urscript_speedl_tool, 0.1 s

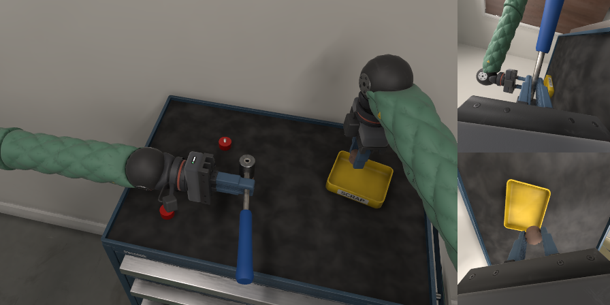R 272 698 566, -1 100 -1, 0 -1 -100, 29. L 38 690 481, 98 0 -22, 1 100 0, 10. Camera 817, 0 77 64, 100 0 0

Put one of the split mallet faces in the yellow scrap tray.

speedl(in_tool([0.081, -0.022, 0.051, -0.01, -0.01, 0.65]), a=5) # right
rq_move(209) # right
speedl(in_tool([0.000, 0.000, 0.000, 0.00, 0.00, 0.00]), a=5) # left
rq_move(255) # left
